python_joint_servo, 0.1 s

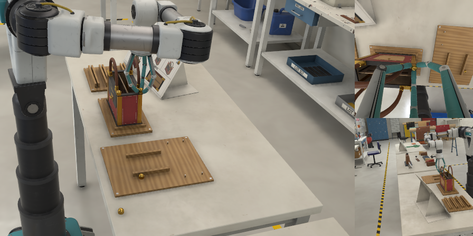R joints 87 23 -95 106 -94 85 26, 398 30 161, 0 0 -100, -55 -84 0, 16, tips 0 -14 199, 13 7 200, -12 7 200. Torso joints 478. Base. Camera -138 -1256 909, 41 75 -53, 90 -43 8
arm.servo_j([1.519, 0.401, -1.658, 1.846, -1.648, 1.484, 0.459])
arm.gripper.move(0.016)
arm.move_thumb(0.000, -0.014, 0.199)
arm.move_index(0.013, 0.007, 0.200)
arm.move_middle(-0.012, 0.007, 0.200)
torso.move(0.478)
base.move(0.000, 0.000, 0.000)

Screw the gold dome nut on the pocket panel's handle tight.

arm.servo_j([1.519, 0.401, -1.658, 1.847, -1.649, 1.483, 0.461])
arm.gripper.move(0.000)
arm.move_thumb(0.000, -0.005, 0.196)
arm.move_index(-0.001, 0.000, 0.194)
arm.move_middle(0.002, -0.001, 0.194)
